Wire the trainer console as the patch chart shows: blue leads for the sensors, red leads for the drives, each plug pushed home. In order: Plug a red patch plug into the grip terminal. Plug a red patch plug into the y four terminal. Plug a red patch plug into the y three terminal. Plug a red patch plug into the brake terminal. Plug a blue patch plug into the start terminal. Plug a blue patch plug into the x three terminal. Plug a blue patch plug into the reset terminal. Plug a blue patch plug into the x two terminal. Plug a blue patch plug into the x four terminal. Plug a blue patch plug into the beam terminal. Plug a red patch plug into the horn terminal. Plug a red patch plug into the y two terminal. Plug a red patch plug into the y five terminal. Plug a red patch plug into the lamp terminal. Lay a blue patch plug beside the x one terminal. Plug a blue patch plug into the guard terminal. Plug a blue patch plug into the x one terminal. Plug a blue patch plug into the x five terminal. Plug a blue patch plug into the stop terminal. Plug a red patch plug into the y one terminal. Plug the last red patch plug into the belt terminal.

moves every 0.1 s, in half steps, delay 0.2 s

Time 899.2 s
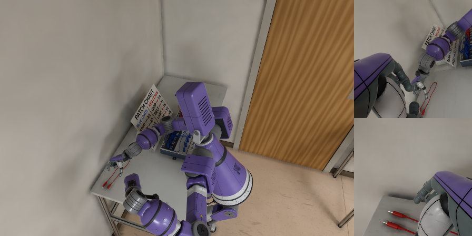C545 R399839474479588458411500545047t515505624i515589624m507544575r490540566e481803539 L449764402492596526528527408010t518471606i518435607m506457575r490460566e514766350

R501520498
R501542498
R501560498500498500500
R500560500
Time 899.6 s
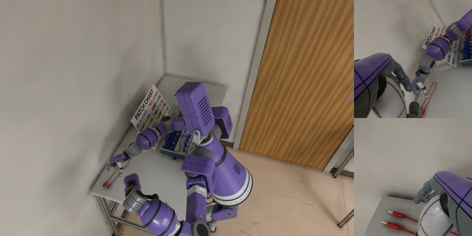C545 R399840473479588458411500545047t515505624i515589624m507544575r490540566e481804539 L449764403492596526528527408010t518471606i518435607m506457575r490460566e514766350

R500550500
R500536500
R500518500
hold
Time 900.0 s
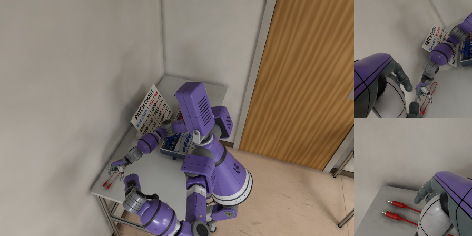C545 R399852473480588458410500545047t515505624i515589624m507544575r490540566e484810538 L449764403492596526528527408010t518471606i518435607m506457575r490460566e514766350

R500500500
hold
R499500497
R493502483502502501500e491490482
R486506468e482480465
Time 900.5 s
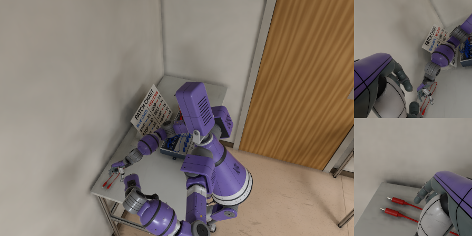C545 R399854473479588458410500545047t515505624i515589624m507544575r490540566e484811537 L449764403492596526528527408010t518471606i518435607m506457575r490460566e514766350

R479510455503504499500e477476448
R477516454503504499500e481486439
R483528463503504499500e490498442
R487536475
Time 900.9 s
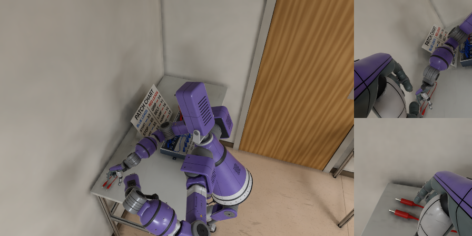C545 R396856467479589460411500546047t515504624i515589624m507544575r490540566e481808531 L449764402492596526529527408010t518471606i518435607m506457575r490460566e514766350

R495536490
R499530497
R501520503
R499510502
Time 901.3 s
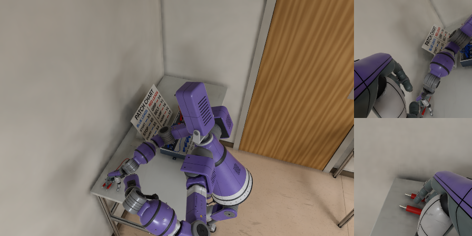C545 R394863462479589461412500547047t515505624i515589624m507544575r490540566e480809521 L449764403492596526528527408010t518471606i518435607m506457575r490460566e514766350

R489504509
R476500515
R466500518t499500500
R468500514500502500500t499501498i500498495
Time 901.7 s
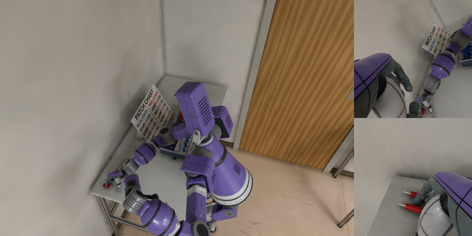C545 R392865463479589461412500548047t515504624i515589624m507544575r490540566e481810521 L449764403492596526528527408010t518471606i518435607m506457575r490460566e514766350

R482500509t500506493i501492487
R495502503t501512484i501489484
R502506501t501511485i501490489
R503512499t501510490i501490496
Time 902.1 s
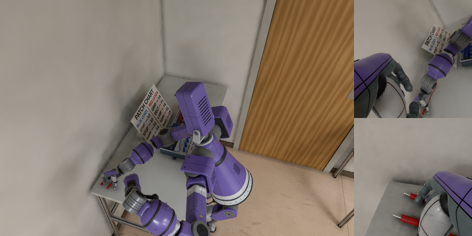C545 R387865466479589461412500548039t515508619i515582615m507544575r490540566e480808517 L449764402492596526528527408010t518471606i518435607m506457575r490460566e514766350

R503514499t501509497i501490500
R503516499t502511499i501495500
R500512500i501495500
R500508500t500499499i501496498m500500499r500500499
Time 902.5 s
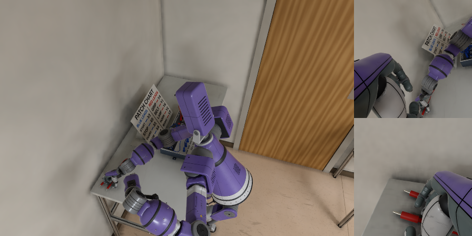C545 R388867466478589461412500548019t517522607i517569608m507544575r490540566e480809516 L449764402492596526528527408010t518471606i518435607m506457575r490460566e514766350

Rt499494500i500498500r501500500
Rt500499500i500499500r500500501
R500500500r500500501
Rt500504500
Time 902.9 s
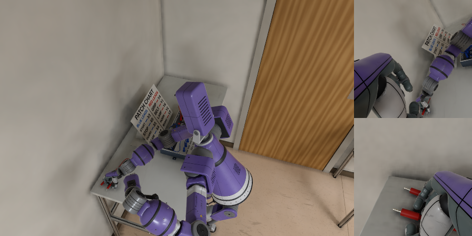C545 R388868466478589461412500548016t517523606i518565607m507544574r490540566e481810516 L449764403492596526528527408010t518471606i518435607m506457575r490460566e514766350

Rt500505500i500497500
Rt500505500i500495500
hold
Rt500503500i500495500
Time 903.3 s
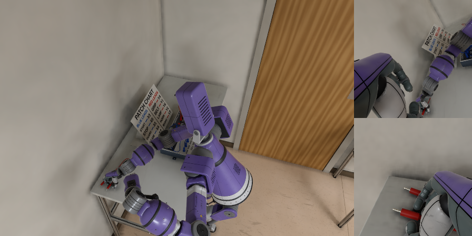C545 R388868466478589461412500548010t517528606i518564608m507544574r490540566e481810516 L449764403492596526528527408010t518471606i518435607m506457575r490460566e514766350

Rt500502500i501495500
Rt500502500i501495500
Rt500503500i501495500
Rt500504500i500495500
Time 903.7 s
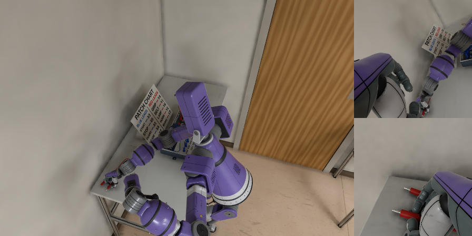C545 R388868466478589461412500548003t517532606i519558608m507544574r490540566e481810516 L449764403492596526528527408010t518471606i518435607m506457575r490460566e514766350

Rt500501499i500499499r500500499
Rt501504497i501496496m500500498r500500497
Rt501507496i502493495m500500497
Rm500500497r500500497
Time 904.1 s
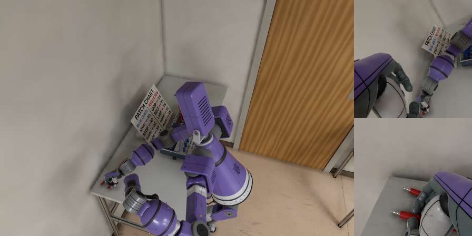C545 R388868466478589461412500548001t517533607i519556608m507544574r490540566e481810516 L449764403492596526528527408010t518471606i518435607m506457575r490460566e514766350

Ri501492496m500500497r500500497
Rt500504498i500494497m500500497r500500497
Rt500503499i500495498m500500497r500500497
Rm500500497r500501497
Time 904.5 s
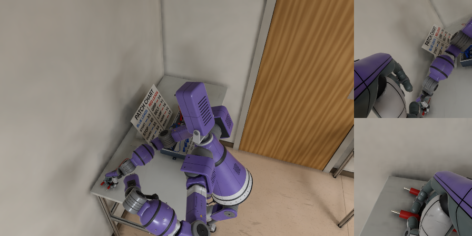C545 R388868466478589461412500548001t518534606i519556608m507544570r490540562e481810516 L449764403492596526528527408010t518471606i518435607m506457575r490460566e514766350

Rm500500497
Rt500503498m500500497r500501498
hold
R500500500
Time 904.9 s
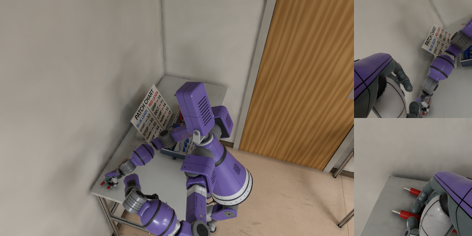C545 R388868466478589461412500548001t518534607i519555608m507544566r490541558e481810516 L449764403492596526528527408010t518471606i518435607m506457575r490460566e514766350

R500494500
R502484501
R499466502
R499450502500498500500e490476524
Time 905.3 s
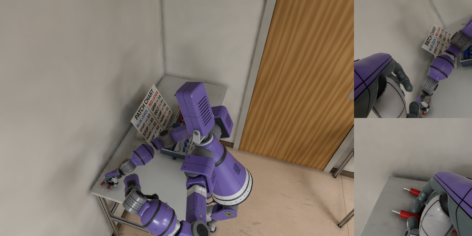C545 R388868466478589461412500548001t518534606i519556608m507544564r490542558e481810516 L449764403492596526528527408010t518471606i518435607m506457575r490460566e514766350

R499434502500492500500e487468532
R502418501500486500500e486458542
R506406508500470500500i501495497m500501500r500501500e484442560
R509390518501454498500t499503498e488430572
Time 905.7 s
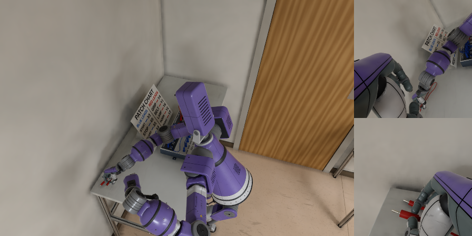C545 R388857466479589460411500545001t518534606i519555608m507544564r490542558e479806521 L449764402492596526528527408010t518471606i518435607m506457575r490460566e514766350

R513386525501442498500t499504498i501494496m500501499r500501499e495434572
R514380526501434498500t500505498i502493496
R516384527501430498500t500506497i502492495
R519382525500428500500t500507497m500500499r500500499
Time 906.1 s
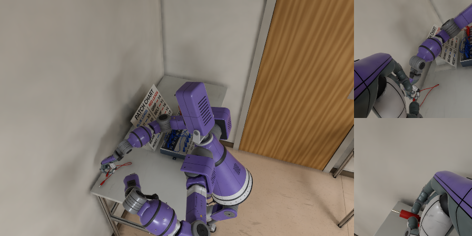C545 R391835469493590457401500515001t518534606i519555608m507545564r490543557e477794533 L449764403492596526528527408010t518471606i518435607m506457575r490460566e514766350

R523384525508432503500t500508496i501491494
R526384528515438505500
R526380528524450510500
R527380526531464515500e500410494
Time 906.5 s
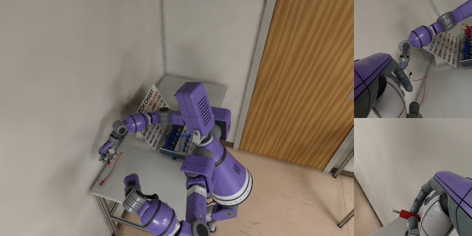C545 R396812475512592462405499468001t517534606i520555608m507545563r490543556e476783538 L449764403492596526528527408010t518471606i518435607m506457575r490460566e513767350

R530384525536482519500
R533386526538494519500
R534388524535500520500
R530386523533500520500
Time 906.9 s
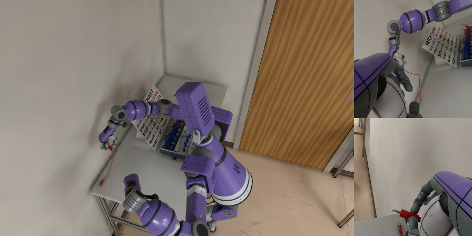C545 R401788481508599486414499448001t517534606i519555608m507545563r490543556e477766538 L449764402492596526528527408010t518471606i518435607m506457575r490460566e514766350

R526396522530500517500
R523410520523500512500e522434491
R517428518516500510500t500507497i501492495
R512440515511500506500t500504498i500494496
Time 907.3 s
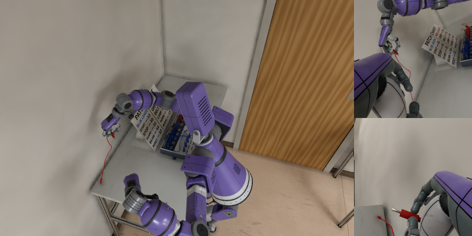C545 R407766487495599509414500448001t517534607i519555608m507545563r490543556e481751539 L449764403492596526528527408010t518471606i518435607m506457575r490460566e514766350

R506466508t500503499i500495497
R502488501i501495497m500500501r500500501
hold
Rt500503498
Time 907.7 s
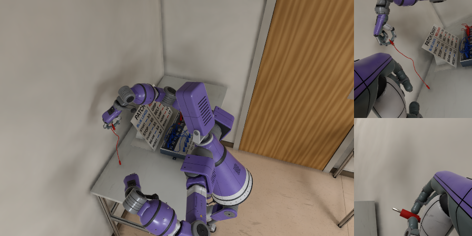C545 R409756490491599515414500448001t517534607i519555608m507545563r490543556e484743537 L449764402492596526528527408010t518471606i518435607m506457575r490460566e514766350

hold
hold
R500500500
hold
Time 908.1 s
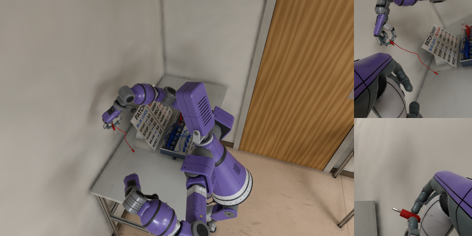C545 R409756490491599515414500448001t517534607i519555608m507545564r490543557e484743537 L449764403492596526528527408010t518471606i518435607m506457575r490460566e514766350

hold
hold
hold
hold
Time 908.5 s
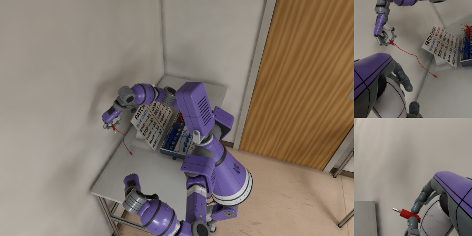C545 R409756489491599515414500448001t517534607i519555608m507545564r490543557e484743537 L449764403492596526528527408010t518471606i518435607m506457575r490460566e514766350

hold
hold
hold
hold
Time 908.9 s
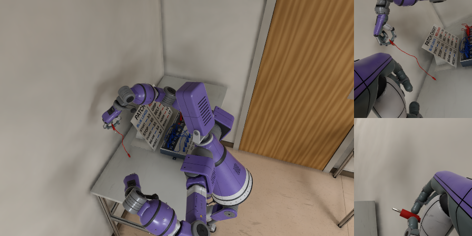C545 R409756490491599515414500448001t517534607i519555608m507545564r490543557e484743537 L449764403492596526528527408010t518471606i518435607m506457575r490460566e514766350

hold
hold
hold
hold
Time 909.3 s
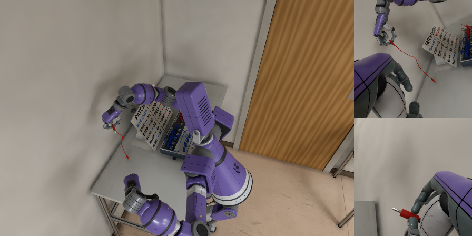C545 R409756490491599515414500448001t517534607i519555608m507545564r490543557e484743537 L449764403492596526528527408010t518471606i518435607m506457575r490460566e514766350

hold
hold
hold
hold
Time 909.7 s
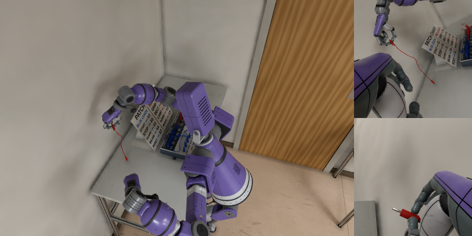C545 R409756490491599515414500448001t517534607i519555608m507545564r490543557e484743537 L449764403492596526528527408010t518471606i518435607m506457575r490460566e514766350

hold
hold
hold
hold
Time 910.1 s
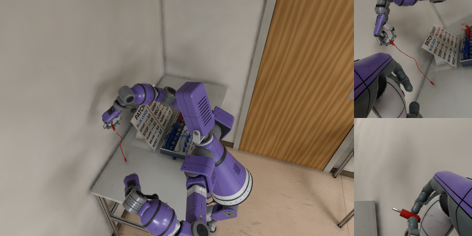C545 R409756490491599515414500448001t517534607i519555608m507545564r490543557e484743537 L449764403492596526528527408010t518471606i518435607m506457575r490460566e514766350

hold
hold
hold
hold
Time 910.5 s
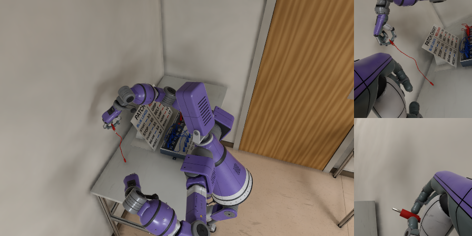C545 R409756490491599515414500448001t517534607i519555608m507545564r490543557e484743537 L449764403492596526528527408010t518471606i518435607m506457575r490460566e514766350

hold
hold
hold
hold
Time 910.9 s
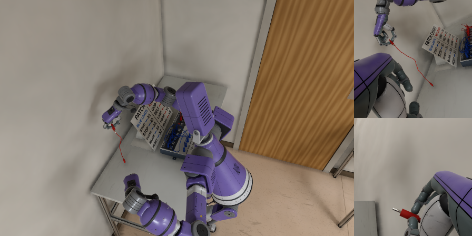C545 R409756490491599515414500448001t517534607i519555608m507545564r490543557e484743537 L449764403492596526528527408010t518471606i518435607m506457575r490460566e514766350

hold
hold
hold
B499500500
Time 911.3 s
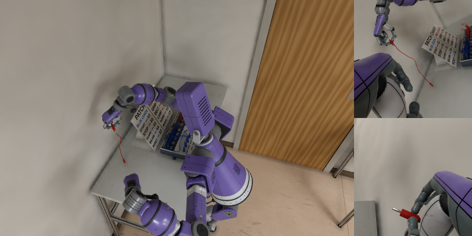C545 R409756490491599515414500448001t517534607i519555608m507545564r490543557e484743537 L449764403492596526528527408010t518471606i518435607m506457575r490460566e514766350

B494500500
B483500500
B470500500
B456500500
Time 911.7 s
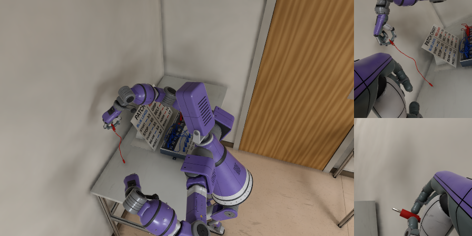C545 R410756489492599515414500448001t517534607i519555608m507545564r490543557e485743537 L449765402492596526529527408010t518471606i518435607m506457575r490460566e514766349

R510494495501500503500 B447500500
B438500500
B434499501
B432499501
